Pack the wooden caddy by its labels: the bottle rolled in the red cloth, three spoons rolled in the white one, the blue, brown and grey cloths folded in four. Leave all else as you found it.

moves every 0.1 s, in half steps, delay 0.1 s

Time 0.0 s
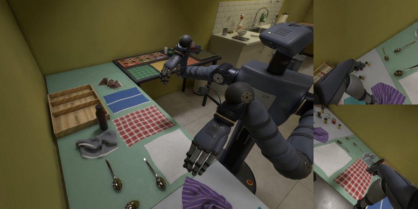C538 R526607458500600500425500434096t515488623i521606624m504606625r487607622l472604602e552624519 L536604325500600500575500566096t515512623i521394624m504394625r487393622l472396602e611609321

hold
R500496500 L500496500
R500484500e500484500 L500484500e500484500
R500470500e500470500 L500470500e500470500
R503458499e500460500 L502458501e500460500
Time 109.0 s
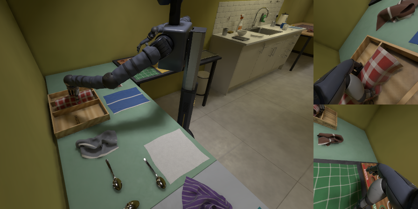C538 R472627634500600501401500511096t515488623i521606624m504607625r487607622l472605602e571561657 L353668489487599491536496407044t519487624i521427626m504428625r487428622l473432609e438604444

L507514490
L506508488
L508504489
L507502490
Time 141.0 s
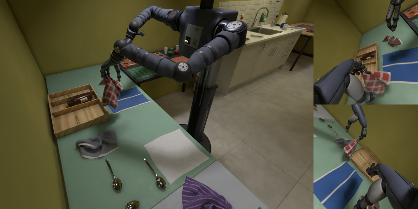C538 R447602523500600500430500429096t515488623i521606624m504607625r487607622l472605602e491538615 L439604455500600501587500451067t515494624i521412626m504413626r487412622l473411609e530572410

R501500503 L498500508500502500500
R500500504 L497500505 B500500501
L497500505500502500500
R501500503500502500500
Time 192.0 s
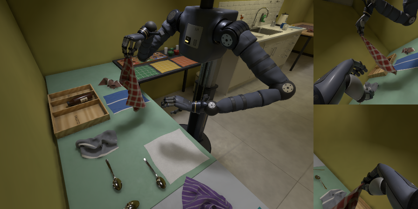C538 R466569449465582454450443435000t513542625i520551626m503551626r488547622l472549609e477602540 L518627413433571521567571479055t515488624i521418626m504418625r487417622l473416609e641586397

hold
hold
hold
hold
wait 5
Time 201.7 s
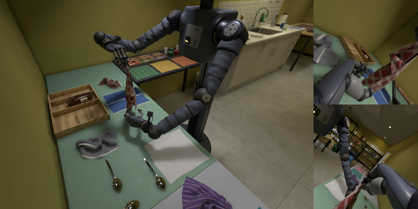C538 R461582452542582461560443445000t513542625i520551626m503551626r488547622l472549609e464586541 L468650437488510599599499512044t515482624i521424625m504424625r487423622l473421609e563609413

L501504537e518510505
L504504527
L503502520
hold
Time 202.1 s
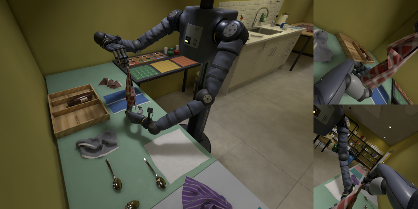C538 R460582452542582461560443445000t513542625i520551626m503551626r488547622l472549609e464586541 L468651443487511599599499513044t515482624i521424625m504424625r487423622l473421609e566611415

L500498504
hold
hold
hold
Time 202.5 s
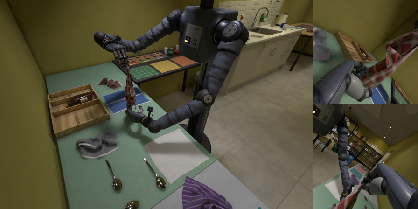C538 R461582452542582461560443445000t513542625i520551626m503551626r488547622l472549609e464586541 L468651444487511599599499513044t515482624i521424625m504424625r487423622l473421609e566611415

hold
Lt500498500i500502500m500502500r500503500l500501500
Lt500496500i500505500m500504500r500505500l500504500
Lm500504500r500505500
Lt500497500i500505500m500504500r500506500l499503500
Lt500497500i500505500m500504500r500506500l499504500
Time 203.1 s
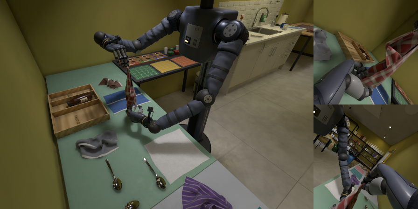C538 R460582452542582461560443445000t513542625i520551626m503551626r488547622l472549609e464586541 L468651444487511599599499513035t515479624i521429625m504428625r487429622l473425609e566611415

Li500505500m500504500r500506500l500504500
Lt500497500i500505500m500504500r500506500l500504500
Lt500497500i500505500m500504500r500506500l500505500
Lt500497500i500505500m500504500r500506500l500505500
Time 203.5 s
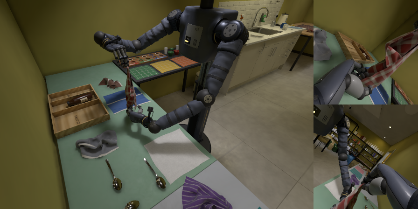C538 R461582452542582461560443445000t513542625i520551626m503551626r488547622l472549609e464586541 L468650444487511599599499513026t515476624i521435625m504433625r487437622l472430609e566611415

Lt500497500i500505500m500504500r500506500l500505500
Lt499497500i500505500m500504500r500506500l500506500
Lt499496500i500505500m500504500r500506500l500506500
Lt500496500i500505500m500504500r500506500l500506500
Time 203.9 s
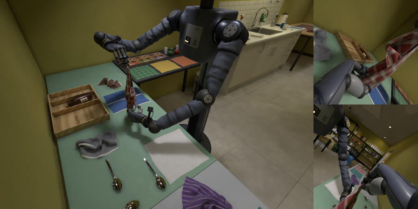C538 R461582452542582461560443445000t513542625i520551626m503551626r488547622l472549609e464586541 L468650444487511599599499513016t515471624i521442626m504439625r487446622l472438610e566611415

Lt500496500i500506500m500504500l500506500
Lt500496500i500506500m500504500l500506500
Lt500496500m500504500l500506500
Lt500496500m500505500
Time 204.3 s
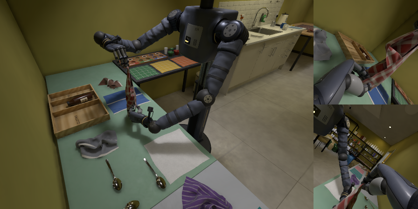C538 R461582452542582461560443445000t513542625i520551626m503551626r488547622l472549609e464586541 L468650444487511599599499513005t515466624i521449626m504444625r487449622l472445610e566611415

Lt500496500m500505500
Lt500496500i500501500m500505500
Lt500496500i500504499m500505500r500504500l500505500
Lt500496500m500505500
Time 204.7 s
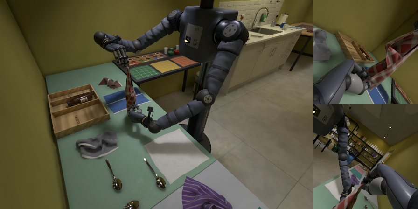C538 R461582452542582461560443445000t513542625i520551626m503551626r488547622l472549609e464586541 L468650444487511599599499513000t515463624i521449626m504449625r487449622l472448610e566611415

Lt500495500m500504500
Lt500494500
Lt500493500
Lt501492498i499505499m500503499
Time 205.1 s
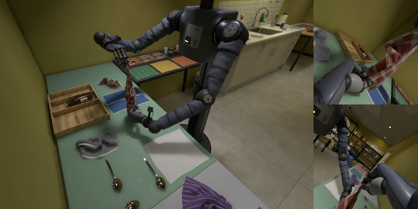C538 R461582452542582461560443445000t513542625i520551626m503551626r488547622l472549609e464586541 L468650444487511599599499513000t515462626i522450626m504452626r487453622l472451610e566611415

Lt502486495i499509497m501505498
Lt502480492i498513495m501507497
Lt502480492
Lm501506497
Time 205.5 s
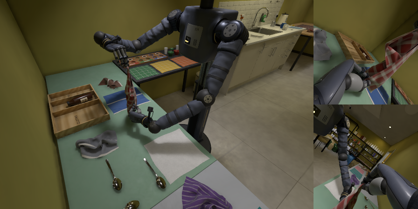C538 R461582452542582461560443445000t513542625i520551626m503551626r488547622l472549609e464586541 L468650444487511599599499513000t515461625i521451625m504453626r487453622l472451610e566611415

hold
hold
hold
hold
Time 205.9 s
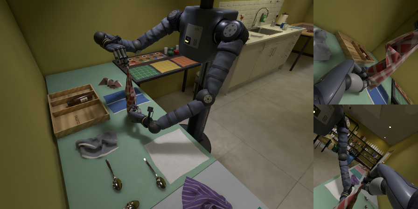C538 R461582452542582461560443445000t513542625i520551626m503551626r488547622l472549609e464586541 L468650444487511599599499513000t515461625i521451625m505453626r487453622l472451610e566611415

hold
hold
hold
hold
hold
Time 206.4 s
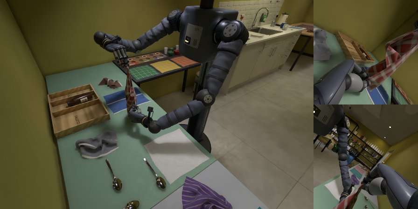C538 R461582452542582461560443445000t513542625i520551626m503551626r488547622l472549609e464586541 L468650444487511599599499513000t515461625i521451625m505453626r487453622l472451610e566611415

hold
hold
hold
hold
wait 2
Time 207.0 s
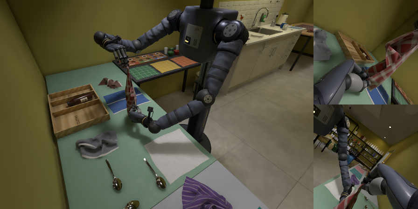C538 R461582452542582461560443445000t513542625i520551626m503551626r488547622l472549609e464586541 L468650444487511599599499513000t515461625i521451625m505453626r487453622l472451610e566611415

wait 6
L503500499
R495500497502502501500 L508498497494498499500
R489500494502506501500 L518492496488496496500
R487498491502510501500 L530486495483492493500
R481498488504512502500 L537482494478490491500
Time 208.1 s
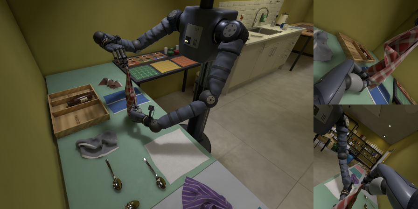C538 R459582451540582460559443442000t513542625i520551626m503551626r488547622l472549609e464585541 L471650443486517597599498515000t515461625i521451625m505453626r487453622l472451610e575612410

R480498487505514503500 L539478494475492492500
R480500487505514503500 L539478495475492492500
R479502489504514502500 L536478496476490490500e549454433
R480502490504514502500 L534476495476490490500m500505497e534438425
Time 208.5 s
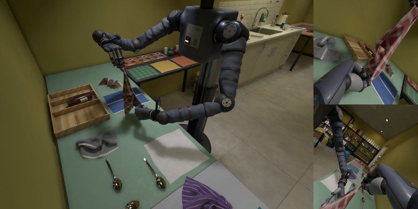C538 R453582448534585459553447434000t513542625i520551626m503551626r488547622l472549609e463584540 L480645442480539590597494524000t515461625i521451625m505453626r487453622l472451610e589605396

R481502488504514502500 L534476495477492492500e518426426
R484504487503512504500 L531476496479494493500e499414428
R488506489504510502500 L529480497483494493500e496426444
R489504492502510501500 L522482498488494494500e503454468
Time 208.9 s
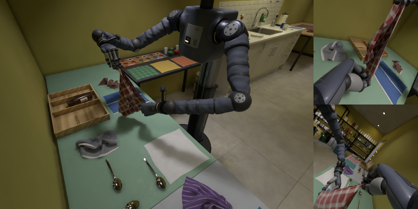C538 R450583445530586459548449428000t513543625i520551626m503551626r488547622l472549609e463583540 L486641440477553582595494530000t515461625i521451625m504454625r487453622l472451610e591588381

R490504493502508501500 L519484503489496494500e515488492
R493504496502506501500 L517484502488496494500e529510506
R492506494502508501500 L522482498484494492500
R488510489504512502500 L527474496480492492500
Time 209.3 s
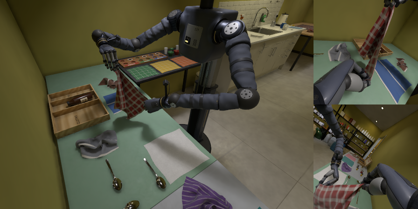C538 R448584444527587458543450425000t513543625i520551626m503551626r488547622l472549609e463583540 L490638440477561576594492534000t515461625i521451625m504454625r487453622l472451610e597588381

R487512486505514503500 L530470495475492492500
R487512486505514503500 L527468496473490491500
R487512486504514502500 L527466496475490492500
R489514487504514502500 L526466498475492492500
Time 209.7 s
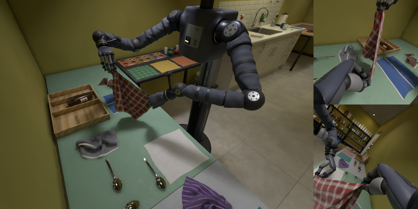C538 R444587441521589459536454419000t513543625i520551626m503551626r488547622l472549609e463583540 L497632439477576561590493543000t515461625i521451625m504454625r487453622l472451610e602589383

R491516486503514504500 L526466498476492490500
R491516486503514504500 L525466500476492490500
R491518486505514503500 L522464500476492490500
R494520486505514503500 L521462499476490490500
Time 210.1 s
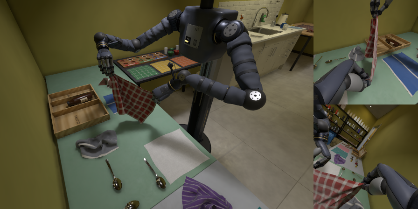C538 R442590438515590460528457414000t513543625i520551626m503551626r488547622l472549609e463584540 L502625437479587544587496550000t515461625i521450625m504454625r487453622l472451610e600589382

R494520486504514502500 L519462499474490489500
R496520487504514502500 L518464500473492491500
R498520486505514503500 L516464499474492489500
R500520487504514502500 L514462498476492490500
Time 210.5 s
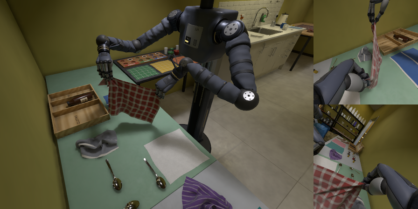C538 R441595434509592462518461410000t513543625i520551626m503551626r488547622l472549609e464586539 L507615436483596523582501558000t515461625i521450625m504454625r487453622l472451610e591590383

R502522488504514502500 L512462499476492490500
R505522487504514502500 L511462501474492489500
R505520487504514502500 L511464501476492490500e426490511
R504518488504512502500 L508468502480494490500e428466499
